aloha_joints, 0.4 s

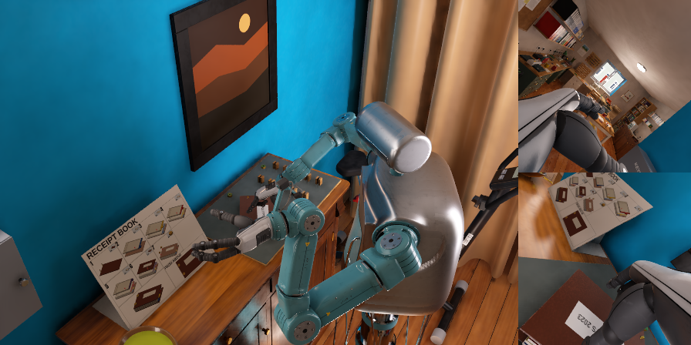R joints 52 68 -76 123 25 -53 64, 442 -263 91, 14 2 -99, 98 16 14, 71, tips 15 -12 123, 15 104 124, 6 44 75. L joints 65 32 1 128 -1 -105 102, 465 408 611, 99 -11 0, -11 -99 0, 96, tips 15 12 123, 21 -106 124, 4 -106 125. Torso joints 514. Base. Camera 229 1176 1339, 12 -80 -59, -99 -13 -3
[1.129, 0.552, 0.023, 2.233, -0.019, -1.839, 1.782, 1.00, 0.015, 0.012, 0.123, 0.021, -0.106, 0.124, 0.004, -0.106, 0.125, 0.913, 1.181, -1.326, 2.151, 0.441, -0.924, 1.116, 0.74, 0.015, -0.012, 0.123, 0.015, 0.104, 0.124, 0.006, 0.044, 0.075, 0.514, 0.000, 0.000, 0.000]

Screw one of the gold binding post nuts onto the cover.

[1.131, 0.551, 0.022, 2.235, -0.019, -1.842, 1.782, 1.00, 0.015, 0.012, 0.123, 0.021, -0.106, 0.124, 0.004, -0.106, 0.125, 0.902, 1.215, -1.316, 2.133, 0.453, -0.898, 1.130, 0.68, 0.015, -0.007, 0.124, 0.015, 0.098, 0.125, 0.006, 0.043, 0.075, 0.514, 0.000, 0.000, 0.000]
